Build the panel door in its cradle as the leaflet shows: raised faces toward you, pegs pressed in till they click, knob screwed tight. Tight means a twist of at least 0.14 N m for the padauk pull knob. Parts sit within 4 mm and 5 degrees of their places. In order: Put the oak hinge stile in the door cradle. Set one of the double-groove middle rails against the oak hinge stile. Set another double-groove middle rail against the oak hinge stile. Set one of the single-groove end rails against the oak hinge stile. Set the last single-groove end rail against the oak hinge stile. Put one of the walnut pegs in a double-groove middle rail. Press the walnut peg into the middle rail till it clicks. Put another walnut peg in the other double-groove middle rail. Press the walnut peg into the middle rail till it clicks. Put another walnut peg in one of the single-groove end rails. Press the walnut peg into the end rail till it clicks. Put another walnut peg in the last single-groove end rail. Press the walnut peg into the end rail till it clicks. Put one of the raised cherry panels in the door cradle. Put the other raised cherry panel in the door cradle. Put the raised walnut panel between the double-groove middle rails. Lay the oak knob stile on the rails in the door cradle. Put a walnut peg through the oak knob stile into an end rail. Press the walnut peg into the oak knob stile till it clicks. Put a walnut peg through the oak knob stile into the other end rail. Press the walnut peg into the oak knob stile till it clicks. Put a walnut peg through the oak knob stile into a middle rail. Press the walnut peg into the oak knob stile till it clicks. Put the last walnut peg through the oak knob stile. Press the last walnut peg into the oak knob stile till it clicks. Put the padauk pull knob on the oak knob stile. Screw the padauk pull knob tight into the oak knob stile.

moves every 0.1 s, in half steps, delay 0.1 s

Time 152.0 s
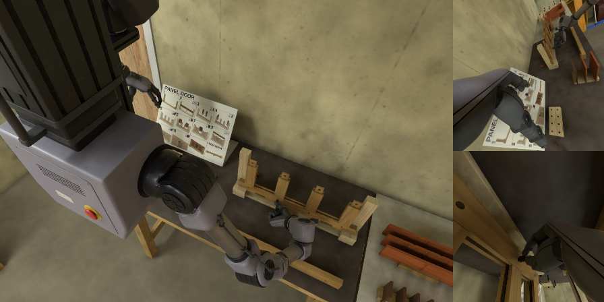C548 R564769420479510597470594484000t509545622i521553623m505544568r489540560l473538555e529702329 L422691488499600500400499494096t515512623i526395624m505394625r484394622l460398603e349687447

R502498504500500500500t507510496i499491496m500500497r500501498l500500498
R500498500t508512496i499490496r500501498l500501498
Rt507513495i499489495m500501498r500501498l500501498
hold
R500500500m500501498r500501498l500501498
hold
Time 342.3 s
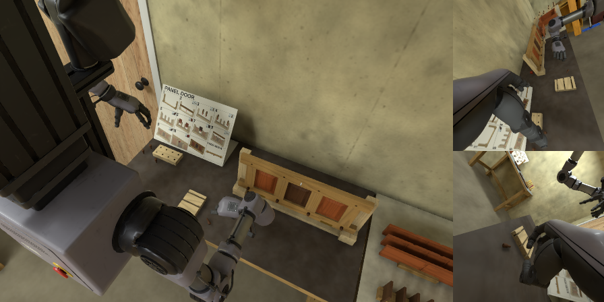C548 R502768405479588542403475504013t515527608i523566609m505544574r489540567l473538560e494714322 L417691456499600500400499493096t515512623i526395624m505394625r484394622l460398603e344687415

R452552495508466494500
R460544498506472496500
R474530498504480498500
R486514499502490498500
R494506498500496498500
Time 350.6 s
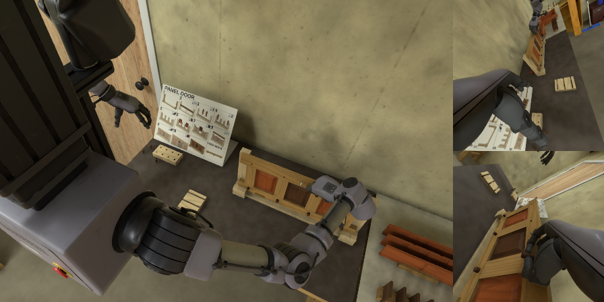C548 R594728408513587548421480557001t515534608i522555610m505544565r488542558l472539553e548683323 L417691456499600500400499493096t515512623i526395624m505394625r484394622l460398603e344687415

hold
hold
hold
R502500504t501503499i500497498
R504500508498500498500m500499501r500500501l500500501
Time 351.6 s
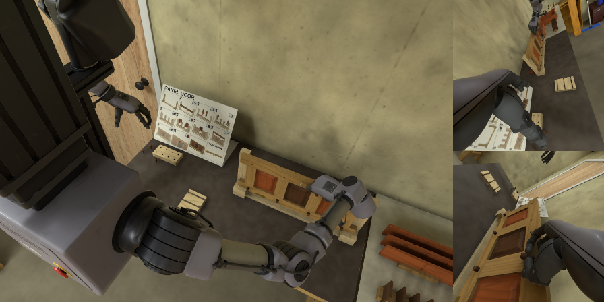C548 R595728409513587548420481557000t514534608i522555610m505544565r488542558l472539553e548683324 L417691456499600500400499493096t515512623i526395624m505394625r484394622l460398603e344687415

Rt500501499i500499499m500500499r500500499l500500499
Rt500499500i500501500m500499501r500500501l500500501
Rr500500501l500500501
Rt500499500i500502500
Rt500498500i500502500
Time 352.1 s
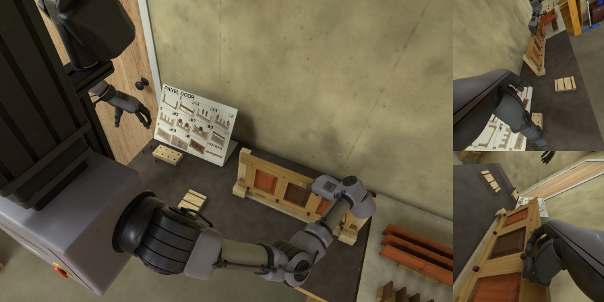C548 R595728409513587548420481557001t514534608i522556610m505544565r488542558l472539553e548683324 L417691456499600500400499493096t515512623i526395624m505394625r484394622l460398603e344687415

Rt500496500i500504500
Rt501493500i501508500m500500502r500499502l500499502
Rm500498504r500499505l500499504
Rt501497500m500498506r500499505l500499504
Rm500499506r500499505l500499504
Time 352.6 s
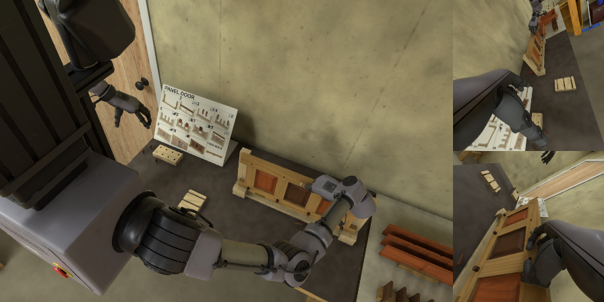C548 R595728409513587548420481557011t515527608i522564610m505542568r489541561l473538556e548683324 L417691456499600500400499493096t515512623i526395624m505394625r484394622l460398603e344687415

Rm500501506l500499503
R500500500m500502506r500499502
R498500496m500503505
R495500490m500503504r500500501
R491502481502500500500m500501501
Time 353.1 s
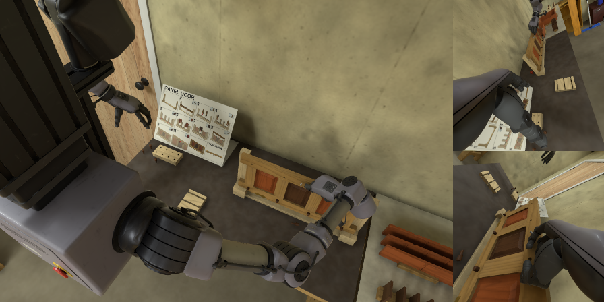C548 R595728409513587548420481557012t515527608i523565610m505543576r489540565l473537559e548683324 L417691456499600500400499493096t515512623i526395624m505394625r484394622l460398603e344687415

R490500473504500498500m500500498
R490500473508500492500m500499497
R489500477515498487500m500499497
R491498483521498483500
R493498484525498479500
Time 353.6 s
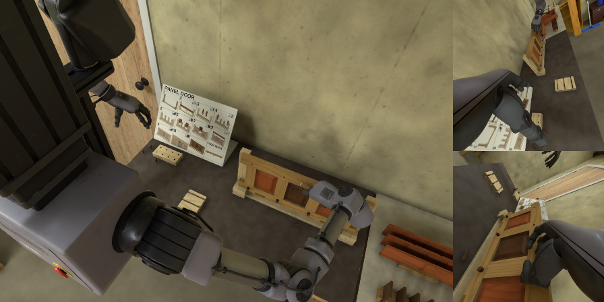C548 R592728403519581555419482555012t515527608i523565610m505544575r489540566l473537559e548684307 L417691456499600500400499493096t515512623i526395624m505394625r484394622l460398603e344687415

R495500486525498477500
R495500488525500479500
R495498488525500479500
R495500488525498477500
R497500488525498479500
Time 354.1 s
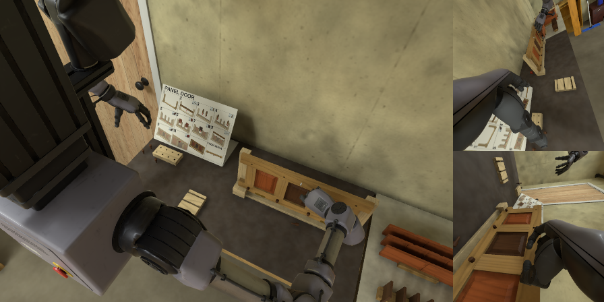C548 R591727400533563570415486552012t515527608i523565610m505544574r489540566l473537559e547682294 L417691456499600500400499493096t515512623i526395624m505394625r484394622l460398603e344687415

R497500490523498481500
R498500492517498487500
R498502494510500493500
R500500498504500496500
hold
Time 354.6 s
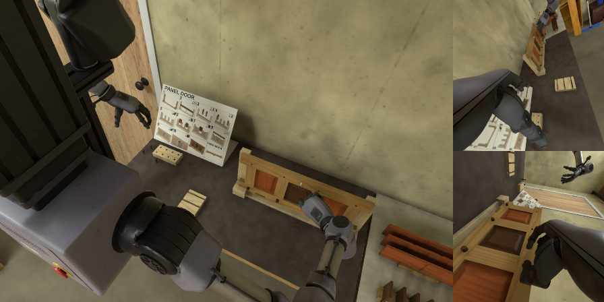C548 R590726398540544580413491549012t515527608i523565610m505543574r489540566l473537559e547679288 L417691456499600500400499493096t515512623i526395624m505394625r484394622l460398603e344687415

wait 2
Ri500501500
Rt500498504i500505505
Rt500488513i501516514
Rt500476516i502530515
Rt500465511i502530509
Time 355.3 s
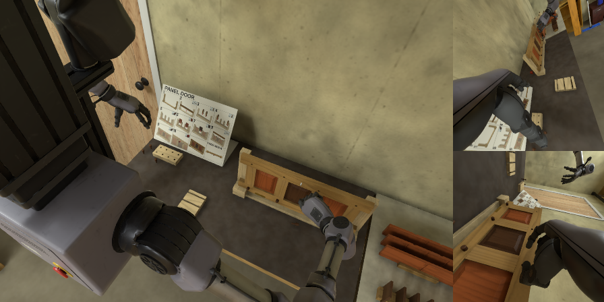C548 R590726398540544580413491548018t515524613i523571617m505544574r489540566l473537559e547679288 L417691456499600500400499493096t515512623i526395624m505394625r484394622l460398603e344687415

Ri502523501
hold
Rt500494499
hold
Rt500504501i500499500
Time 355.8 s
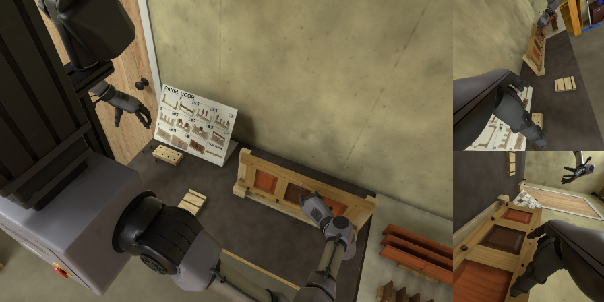C548 R590726398540544580413491548070t515488623i526603625m505543574r489540566l473537559e547679288 L417691456499600500400499493096t515512623i526395624m505394625r484394622l460398603e344687415

Rt500508502i499495501
Rt500508501
Ri500499499
Ri500503498
hold
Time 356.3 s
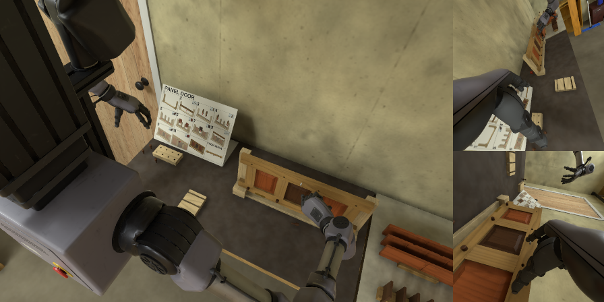C548 R590726398540544580413491548057t515497626i525594628m505543574r489540566l473537559e547679288 L417691456499600500400499493096t515512623i526395624m505394625r484394622l460398603e344687415

Rt500501499i501508498
Rt500504500i501509498
Rt500506500
Rt500506500
Rt500505500
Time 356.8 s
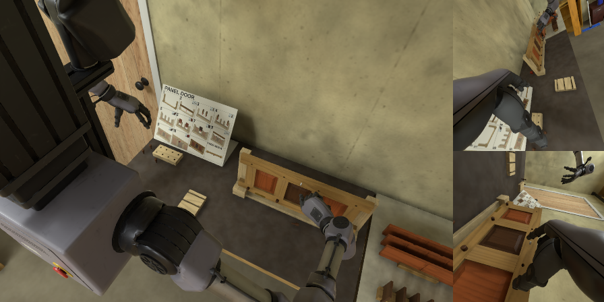C548 R590726398540544580413491548057t515500624i526602626m505543574r489540566l473537559e547679288 L417691456499600500400499493096t515512623i526395624m505394625r484394622l460398603e344687415

Rt500505500
Rt500505500
Rt500505500
Rt500505500
Rt500505500
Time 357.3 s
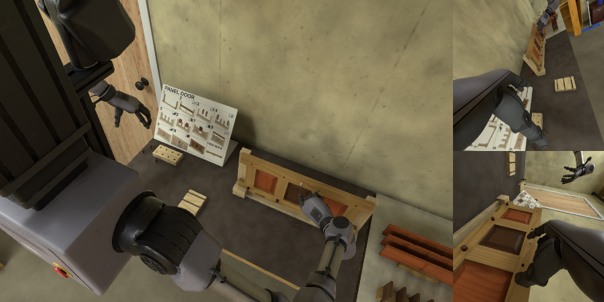C548 R590726398540544580413491548049t515509624i526603625m505544574r489540566l473537559e547679288 L417691456499600500400499493096t515512623i526395624m505394625r484394622l460398603e344687415

Rt500504500
Rt500503500
Rt500503500
hold
Rt500502500
Rt500502500
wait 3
Rt500501500
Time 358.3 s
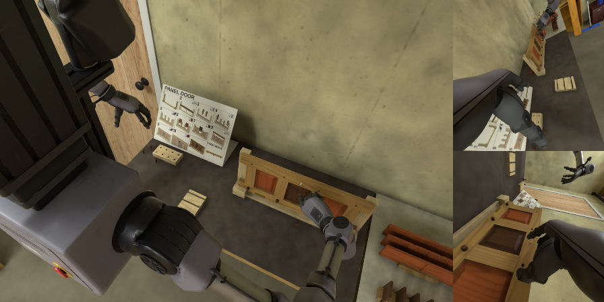C548 R590726398540544580413491548042t515516624i526603625m505543574r489540566l473537559e547679288 L417691456499600500400499493096t515512623i526395624m505394625r484394622l460398603e344687415

hold
Rt500498500i500497501
Rt500504499i499491502m500500498r500500499l500500499
Rt500498500i500497500m500500499r500500501l500500501
Rt500501500i500498499m500500501r500500501
Rt500500501i500500499m500500501r500500501l500500501
Rt500501500i500496499
